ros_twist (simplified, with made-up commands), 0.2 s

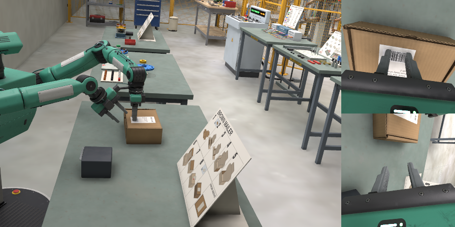R 705 13 169, 45 55 -71, 45 55 71, 40. L 679 200 94, 0 0 -100, -51 86 0, 30. Base. Camera 1382 -1276 760, -31 88 -36, 93 36 8

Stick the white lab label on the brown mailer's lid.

right_twist: {linear: {x: 0.002, y: -0.001, z: 0.000}, angular: {x: 0.00, y: 0.00, z: 0.00}}
right_gripper: {position: 0.040}
left_twist: {linear: {x: -0.035, y: 0.052, z: 0.180}, angular: {x: 0.00, y: 0.00, z: 0.00}}
left_gripper: {position: 0.030}
cmd_vel: {linear: {x: 0.000, y: 0.000}, angular: {z: 0.00}}
